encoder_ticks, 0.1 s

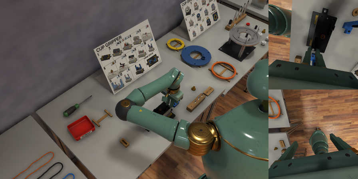R joints 143 84 -113 131 -119 130 -129, 330 -359 233, 0 0 -100, -77 -64 0, 110. L joints 94 53 -88 123 -128 110 155, 408 210 110, 0 0 -100, 86 51 0, 15. Torso joints 304. Base. Camera -325 598 1184, 62 -17 -76, -26 -97 0
3678,3003,763,3539,696,3523,586,110,3121,2648,1049,3451,588,3301,3815,15,304,0,0,2048

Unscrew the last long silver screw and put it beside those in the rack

3678,3003,763,3539,696,3523,586,110,3107,2649,1044,3449,578,3288,3819,15,304,0,0,2048
